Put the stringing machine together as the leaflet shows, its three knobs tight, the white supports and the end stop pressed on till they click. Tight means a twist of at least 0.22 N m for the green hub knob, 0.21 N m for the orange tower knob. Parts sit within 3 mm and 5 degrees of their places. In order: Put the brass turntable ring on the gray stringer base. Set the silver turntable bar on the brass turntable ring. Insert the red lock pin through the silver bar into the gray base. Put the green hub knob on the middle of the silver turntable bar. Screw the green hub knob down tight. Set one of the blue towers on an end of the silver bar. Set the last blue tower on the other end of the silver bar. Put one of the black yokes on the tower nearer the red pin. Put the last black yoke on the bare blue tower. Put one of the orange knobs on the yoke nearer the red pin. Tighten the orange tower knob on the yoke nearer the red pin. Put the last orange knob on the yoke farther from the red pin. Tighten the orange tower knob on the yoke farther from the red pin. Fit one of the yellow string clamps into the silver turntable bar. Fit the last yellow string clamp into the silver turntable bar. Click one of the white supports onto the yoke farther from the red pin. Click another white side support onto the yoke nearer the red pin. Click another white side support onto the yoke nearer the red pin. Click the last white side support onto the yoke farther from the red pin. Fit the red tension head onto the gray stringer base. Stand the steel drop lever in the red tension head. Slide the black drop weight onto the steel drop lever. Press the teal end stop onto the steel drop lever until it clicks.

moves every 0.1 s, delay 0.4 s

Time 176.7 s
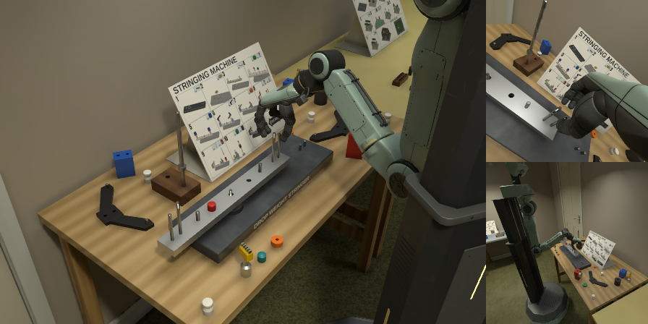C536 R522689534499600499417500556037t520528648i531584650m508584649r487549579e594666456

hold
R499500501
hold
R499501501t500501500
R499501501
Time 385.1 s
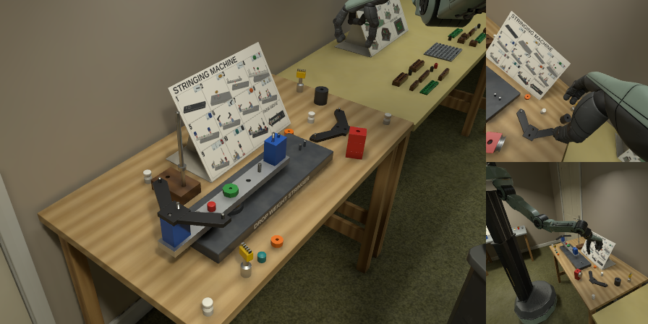C536 R584647601499600500416500553068t520513649i531599650m508600650r487549580e607588504

R499525500e499521500
R500525500e500521500
R500522500e500521500
R500520500e500521500
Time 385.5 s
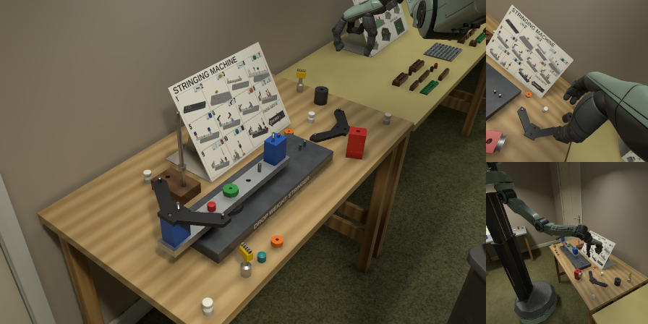C536 R584655601499600500416500554068t520513649i531599650m508600650r487549580e607594504

R500520499e500521500
R500521499e500520500
R500520500e500520500
R500520500e500521500
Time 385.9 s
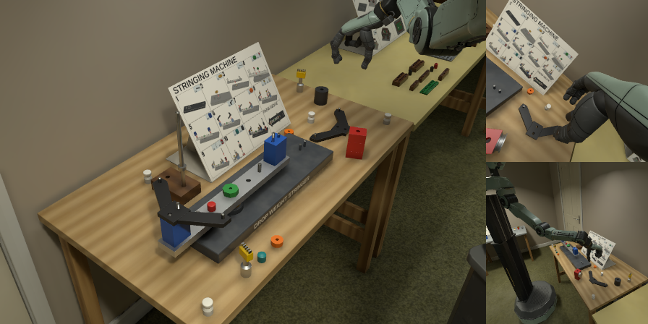C536 R584666601499600500416500553068t520513649i531599650m508600650r487549580e607605504

R500519500e500521500
R500520500e500520500
R500520500e500520500
R500519500e500521500
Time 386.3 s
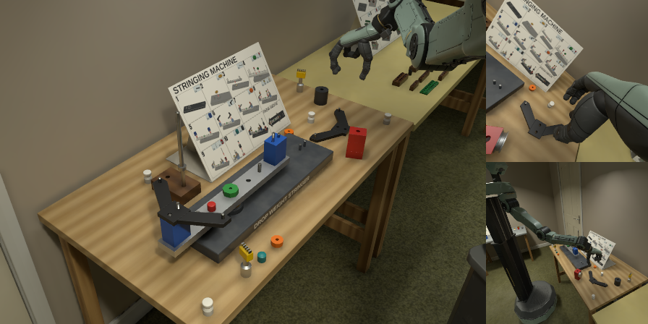C536 R584675601499600500416500553068t520513649i531599650m508600650r487549580e607614504

R500520500e500521500
R500521500e500521500
R500521500e500521500
R500521500e500521500
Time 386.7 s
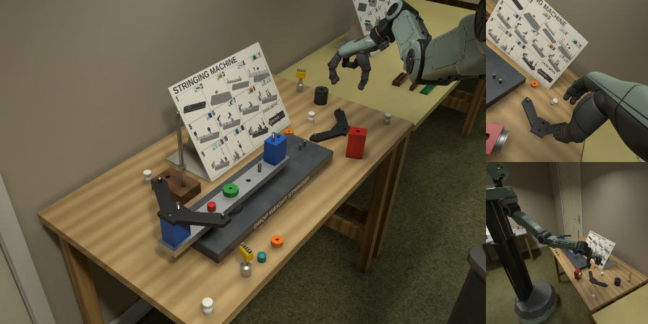C536 R584683601499600500416500553068t520513649i531599650m508600650r487549580e607621504

R500521500e500521500
R500522500e500521500
R500521500e500521500
R500520499e499521500
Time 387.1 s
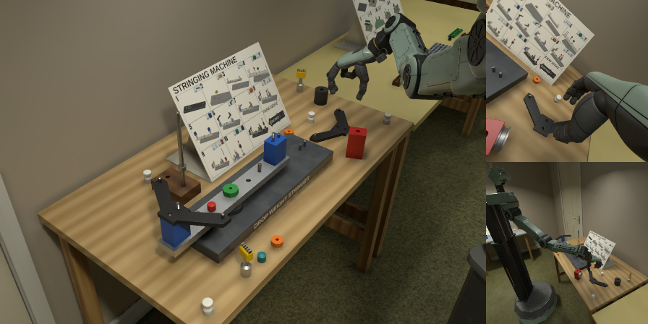C536 R584692601499600500416500553068t520513649i531599650m508600650r487549580e607630504

R500519499e499520500
R500519500e500519500
R500518500e500520500
R500515500e499520500
